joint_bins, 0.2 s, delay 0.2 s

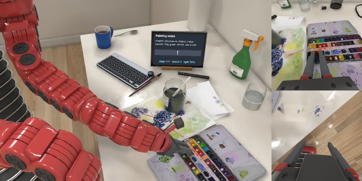R joints 35 32 -23 5 5 -38 12, 693 -182 836, 0 0 -100, 0 -100 0, 80. L joints -40 26 16 4 -36 -26 -110, 784 186 775, 37 60 -71, 85 -52 0, 14. Torso joints 501. Camera 931 -345 1528, -40 62 -68, 85 52 -2

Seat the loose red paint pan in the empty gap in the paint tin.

126 128 129 127 129 128 128 255 146 132 119 124 133 128 129 1 128
